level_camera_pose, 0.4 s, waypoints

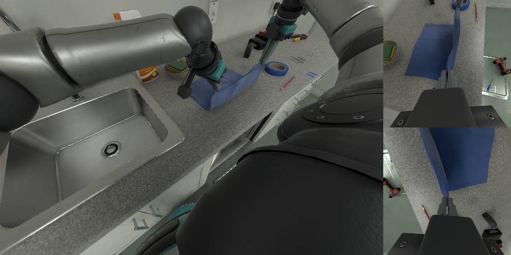R 299 257 544, 2 98 17, -40 -15 90, 3. L 82 256 363, 36 79 50, 80 1 -60, 4. Camera 378, 0 80 60, 100 0 0
R575564386502598517460485590003 L520564341536579550580501440004

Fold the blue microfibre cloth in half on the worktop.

R562571405504594534460470587000 L506571358536576553580503440000
